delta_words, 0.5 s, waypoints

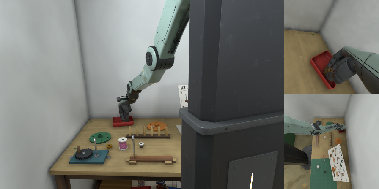R -130 525 1214, 0 100 0, -47 0 88, 16, tips 19 38 149, 31 72 150, 8 73 150, -13 52 67. Base. Camera 1321, -1 29 96, 100 5 0

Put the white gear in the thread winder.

R right 10 up 72 near 9 ccw 3 open 21t500490500i500512500m500510500r500497510 B500500500
